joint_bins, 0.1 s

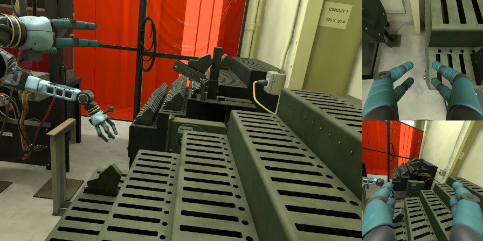R joints 37 46 13 136 95 -69 81, 402 -150 696, 56 83 -7, 82 -53 24, 112, tips 19 -66 131, 19 66 131, -19 66 131, -19 -66 131. L joints -30 63 16 106 66 -46 84, 459 442 215, 56 -12 -82, -21 -98 0, 35, tips 19 26 131, 19 -26 131, -19 -26 131, -19 26 131. Torso joints 762. Base. Camera 548 -854 742, 18 93 -31, 98 -16 11

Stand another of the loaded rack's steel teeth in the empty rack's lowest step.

128 128 128 128 128 128 128 255 128 128 128 128 128 128 128 128 128 128 128 128 128 128 128 128 128 128 128 81 128 128 128 128 128 128 128 128 128 128 128 128 128 132 147 128
